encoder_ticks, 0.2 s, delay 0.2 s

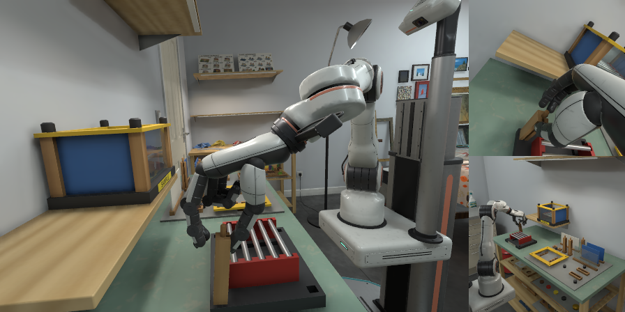R joints -51 21 81 -69 69 71, 609 452 141, 24 7 -97, 94 -27 21, 29, tips 22 42 176, 33 92 178, 9 92 178, -14 57 94, -30 55 85. Torso joints 356. Base. Camera 598 813 342, -7 -98 -18, -100 8 -5
1462,2286,2974,1261,2835,2850,29,22,42,176,33,92,178,9,92,178,-14,57,94,-30,55,85,356,0,0,2048

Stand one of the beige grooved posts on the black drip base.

1444,2271,3022,1195,2817,2930,43,20,28,178,33,92,178,9,92,178,-14,58,93,-30,56,85,356,0,0,2048
